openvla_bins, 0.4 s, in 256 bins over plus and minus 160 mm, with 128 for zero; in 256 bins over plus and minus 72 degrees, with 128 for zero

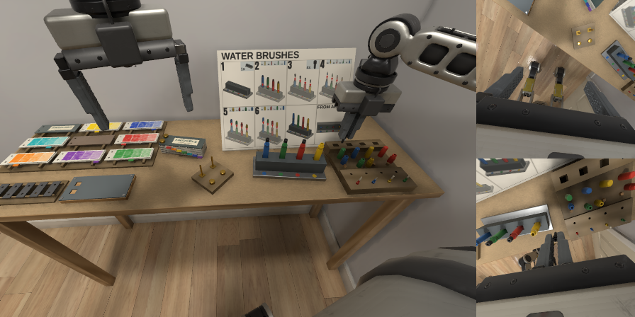R 269 -63 487, 0 71 71, 100 3 -3, 8. L -135 -71 291, 0 71 71, 91 -29 29, 110. Camera 447, 0 -71 -71

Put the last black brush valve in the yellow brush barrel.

95 121 126 128 129 129 1 128 128 128 128 128 128 255
